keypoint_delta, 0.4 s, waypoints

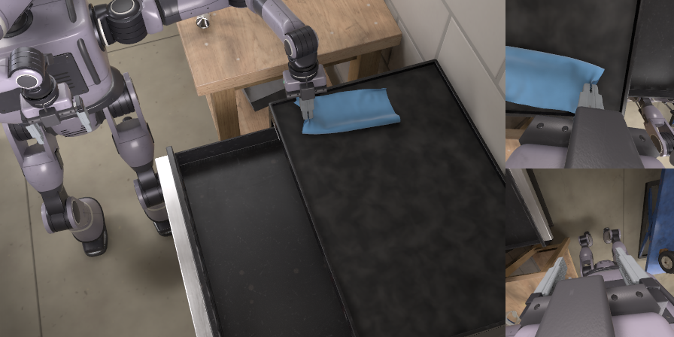R -465 1047 718, 0 100 0, -96 0 -27, 94. L 73 1194 852, 8 98 -21, -99 5 -14, 3. Camera 2187, -4 86 50, 100 5 0

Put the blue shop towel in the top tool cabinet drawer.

R500500500 L407452385499498497488501503
